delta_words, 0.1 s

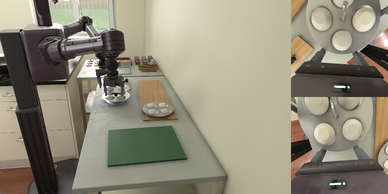R -190 535 1192, -1 98 18, 100 0 3, 91. L -262 533 1344, 14 98 -13, -67 0 -74, 90. Base. Camera 1474, 1 42 91, 100 -1 0

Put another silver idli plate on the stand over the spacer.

R left 2 down 9 away 3 tipaway 1 ccw 1 close 1 L right 1 down 10 near 3 cw 1 close 1 B500500500
